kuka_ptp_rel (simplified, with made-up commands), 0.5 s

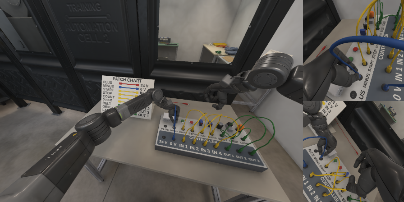R joints 112 68 -88 116 83 -75 38, 461 -273 1093, 0 0 -100, 98 22 0, 12, tips 17 28 107, 18 66 107, 6 44 74, -10 40 66, -22 39 60. L joints 77 1 -73 57 91 -60 -6, 526 -148 914, -29 -17 -94, -51 86 1, 0, tips 15 -36 124, 17 -52 126, 6 -45 63, -10 -42 56, -22 -42 51. Torso joints 283. Base. Head 0 34. Camera 106 -3 1387, 80 0 -61, 0 -100 0

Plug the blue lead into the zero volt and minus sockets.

R: GRIP(12.4)
L: PTP_REL {A1 -1.07, A2 -0.04, A3 -0.38, A4 -0.13, A5 -0.99, A6 1.05, A7 -0.55}
